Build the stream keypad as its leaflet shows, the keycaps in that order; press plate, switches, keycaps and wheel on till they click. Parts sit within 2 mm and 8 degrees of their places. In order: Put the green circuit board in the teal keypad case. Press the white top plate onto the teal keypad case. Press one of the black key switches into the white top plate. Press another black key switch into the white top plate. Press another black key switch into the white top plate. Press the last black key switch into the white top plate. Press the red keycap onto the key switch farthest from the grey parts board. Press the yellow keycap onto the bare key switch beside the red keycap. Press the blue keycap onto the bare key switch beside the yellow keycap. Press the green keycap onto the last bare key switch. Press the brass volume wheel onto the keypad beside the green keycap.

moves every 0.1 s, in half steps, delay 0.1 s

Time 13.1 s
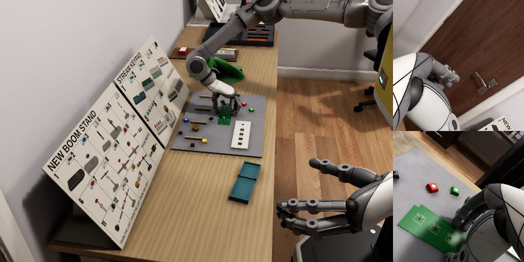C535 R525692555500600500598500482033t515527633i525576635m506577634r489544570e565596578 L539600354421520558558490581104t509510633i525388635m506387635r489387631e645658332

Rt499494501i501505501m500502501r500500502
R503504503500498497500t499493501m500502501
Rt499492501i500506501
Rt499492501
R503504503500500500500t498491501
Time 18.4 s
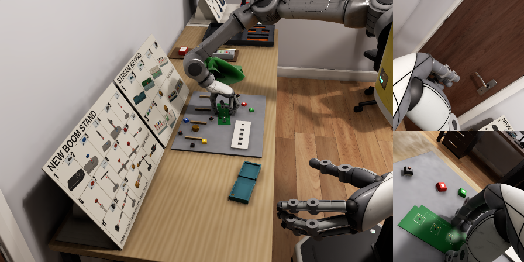C535 R523691555501600500600499497038t514524634i526579636m507579635r489543571e563596574 L539600354421520558558490581104t509510633i525388635m506387635r489387631e645658332

Rt501504500m500495500
Rt501504500i500494500m500495500
Ri500494500m500499500
Rt501505500i500493500
R504506502t500501500i499493500
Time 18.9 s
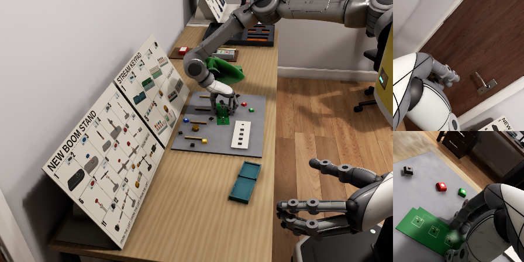C535 R523691555501600500600499497031t514525635i526571636m507574636r489543571e563596574 L539600354421520558558490581104t509510633i525388635m506387635r489387631e645658332

Rt500504499i499497499m500498499
Rt501508498i499495498m500496499r500500499
Rt501512498i499495498m500495499r500500497
Rt501512498i499494498
R504502502t501512498r500500497
Rt501512498r500500497
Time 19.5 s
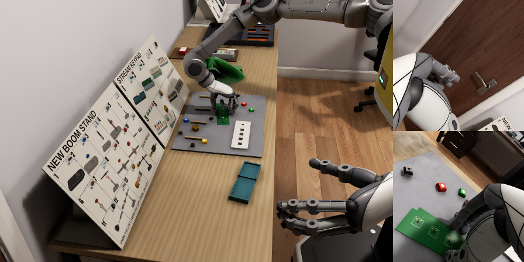C535 R523691555501600500600499497031t514524634i526570636m507573636r489544568e563595574 L539600354421520558558490581104t509510633i525388635m506387635r489387631e645658332

R501502501
Rt501512498r500500497
hold
Rt501512497r500501497
Rt501512497r500501497
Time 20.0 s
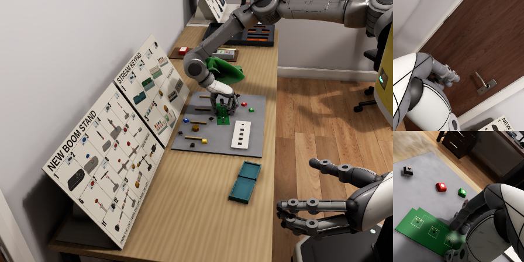C535 R523691555501600500600499497031t514524634i526570636m507573636r490544564e563596574 L539600354421520558558490581104t509510633i525388635m506387635r489387631e645658332

Rt501512498
R501502501499500496500t501512498r500501498
R501502501499500493500
hold
R503504500t501511498r499501499
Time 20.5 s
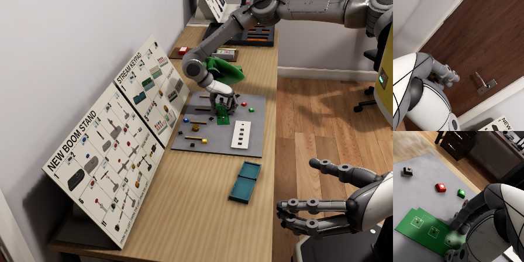C535 R523691555504600499600496497031t514524634i526570636m507574636r489545561e562596573 L539600354421520558558490581104t509510633i525388635m506387635r489387631e645658332

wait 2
R503502500
R504498502
R504494502
R501490501
R501486501
R503484500
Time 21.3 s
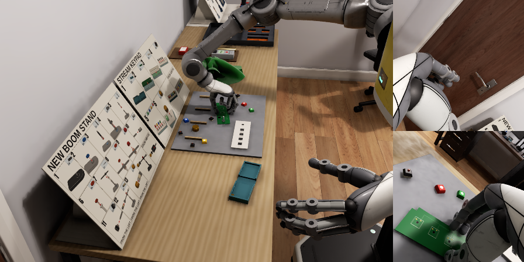C535 R523690555504600500600496497031t514524634i526570636m507573636r488546560e562596573 L539600354421520558558490581104t509510633i525388635m506387635r489387631e645658332

R503480500
R501480501
R501482501
R503486500501500499500
R503490500
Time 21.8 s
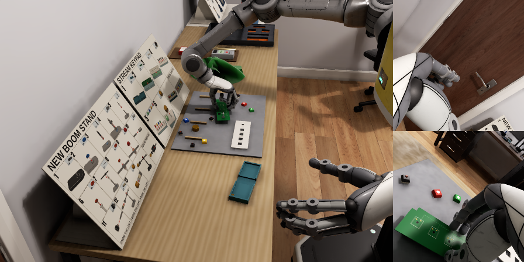C535 R523686555504600500600496497031t514524634i526570636m507573636r488546560e563593574 L539600354421520558558490581104t509510633i525388635m506387635r489387631e645658332

hold
hold
R501498501
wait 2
R503492497500496500500
R503486494500492500500
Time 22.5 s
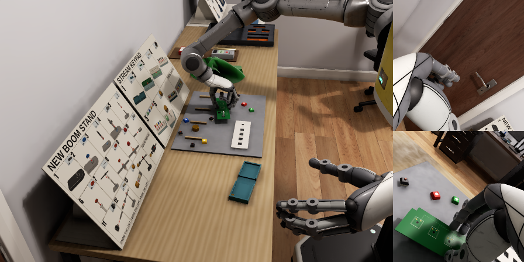C535 R523684555505600500600495498031t514524634i526570636m507573636r488546560e562592574 L539600354421520558558490581104t509510633i525388635m506387635r489387631e645658332

R505480487499486501500
R505480479499480501500
R506476469500472500500
R505474462500466500500
R507476458500464500500
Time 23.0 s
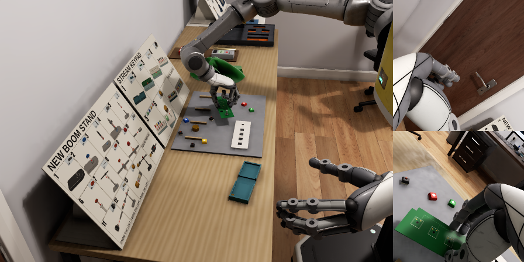C535 R524680550504600501599496515031t514524634i526570636m507573636r488546560e561588572 L539600354421520558558490581104t509510633i525388635m506387635r489387631e645658332

R507480455500462500500
R508484454500460500500
R508486451500460500500e480476459
R508490451500462500500
R508492451500462500500
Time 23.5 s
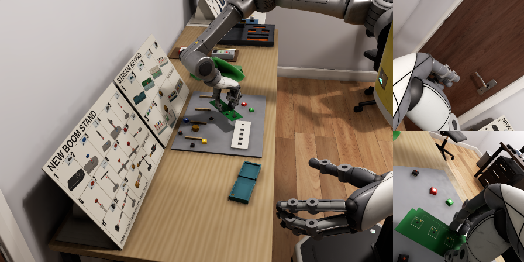C535 R525675536503600502585496552031t514524634i526570636m507573636r488546560e556580563 L539600354421520558558490581104t509510633i525388635m506387635r489387631e645658332

R508494451500462500500
R508494451500462500500
R508496451500462500500
R508498451500462500500
R508498451500462500500
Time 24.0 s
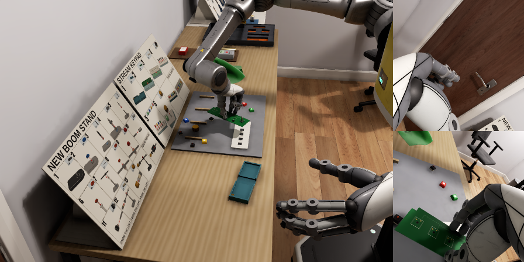C535 R526675523502600503562496578031t514524634i526570636m507573636r488546560e552577553 L539600354421520558558490581104t509510633i525388635m506387635r489387631e644658332

R508498451499462499500
R507498452500462500500
R507498452499460501500
R508500451499460501500
R510498452500462500500
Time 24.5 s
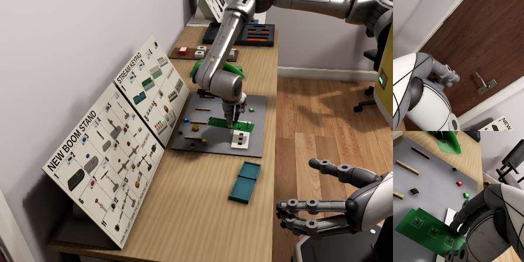C535 R527675509501600503531497595031t514524634i526570636m507573636r488546560e549574542 L539600354421520558558490581104t509510633i525388635m506387635r489387631e644658332

R510498452500462500500
R508498451500462500500
R508498451499462501500
R508498451499462501500
R508498451500460500500
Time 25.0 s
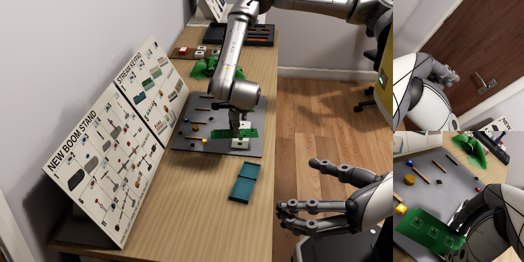C535 R529675497500600503500497600031t514524634i526570636m507573636r488546560e548572533 L539600354421520558558490581104t509510633i525388635m506387635r489387631e644658332

R508498451500460500500
R508498451499462501500
R510500452497462500500e501486458
R508500454500462500500e501488458
R508500454500462500500
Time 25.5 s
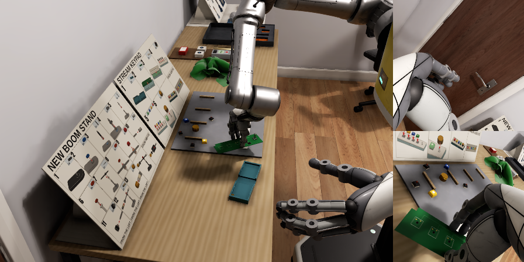C535 R530675483499600503462497592031t514524634i526570636m507573636r488546560e548569520 L539600354421520558558490581104t509510633i525388635m506387635r489387631e644658332

R508502451500462500500
R507504452499462501500
R508506454497462500500
R508508454499460499500
R508512454500460500500
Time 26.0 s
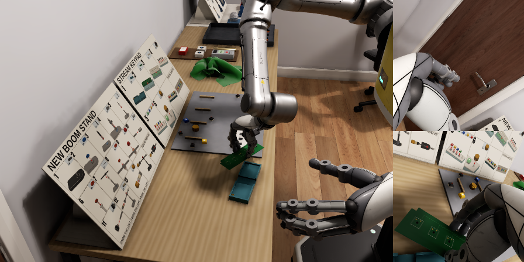C535 R532677470499600502432498573031t514524634i526570636m507573636r488546560e548568512 L539600354421520558558490581104t509510633i525388635m506387635r489387631e645658332

R508516456499462501500
R508520459499462501500
R506522463499464501500
R505524470500470500500
R505522479499476499500
